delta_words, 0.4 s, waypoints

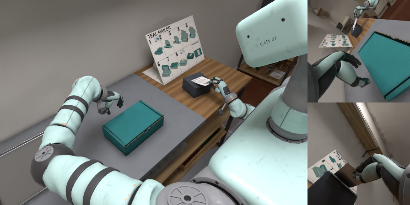R 288 615 802, -51 29 81, -16 -96 24, 0, tips 13 35 103, 18 42 105, 3 43 104. L -168 587 586, -10 99 9, -67 0 -74, 44, tips 13 -12 105, 17 -68 106, 4 -68 105. Base. Camera 1575, 0 68 73, 100 0 0

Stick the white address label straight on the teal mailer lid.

R up 9 near 3 tipaway 2 tipleft 1t503522488i498482491m501492496 L right 0 open 1t500500500i500500500m500501500
